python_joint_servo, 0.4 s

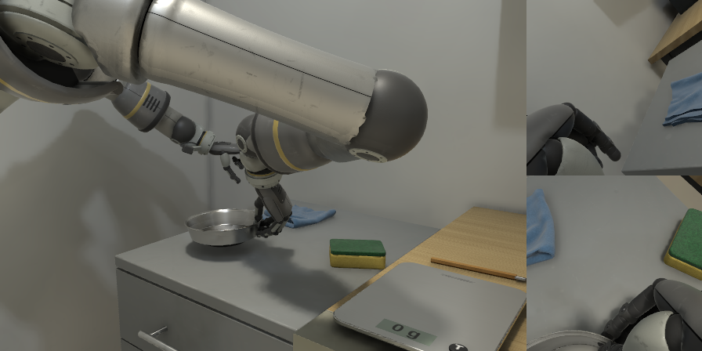R joints 89 51 -87 120 -134 68 -40, 596 -103 773, 5 65 -76, 55 -65 -52, 0, tips 13 35 104, 18 44 105, 3 46 105, -10 45 102, -24 42 92. L joints 115 31 -129 58 31 25 66, 830 145 795, 27 -32 -91, -58 69 -42, 15, tips 12 -20 105, 13 -59 105, 5 -36 62, -8 -34 55, -18 -33 50. Torso joints 147. Camera -64 -654 1046, 76 62 -20, 63 -77 0
right.servo_j([1.561, 0.888, -1.517, 2.086, -2.346, 1.194, -0.698])
right.gripper.move(0.000)
right.move_thumb(0.013, 0.035, 0.104)
right.move_index(0.018, 0.044, 0.105)
right.move_middle(0.003, 0.046, 0.105)
right.move_ring(-0.010, 0.045, 0.102)
right.move_little(-0.024, 0.042, 0.092)
left.servo_j([2.009, 0.533, -2.257, 1.012, 0.538, 0.443, 1.152])
left.gripper.move(0.015)
left.move_thumb(0.012, -0.020, 0.105)
left.move_index(0.013, -0.059, 0.105)
left.move_middle(0.005, -0.036, 0.062)
left.move_ring(-0.008, -0.034, 0.055)
left.move_little(-0.018, -0.033, 0.050)
torso.move(0.147)

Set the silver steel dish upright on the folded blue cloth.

right.servo_j([1.583, 0.899, -1.499, 2.105, -2.305, 1.213, -0.708])
right.move_thumb(0.018, 0.065, 0.085)
right.move_index(0.016, 0.026, 0.095)
right.move_middle(0.004, 0.037, 0.100)
right.move_ring(-0.009, 0.040, 0.100)
right.move_little(-0.023, 0.042, 0.092)
left.move_index(0.012, -0.059, 0.106)
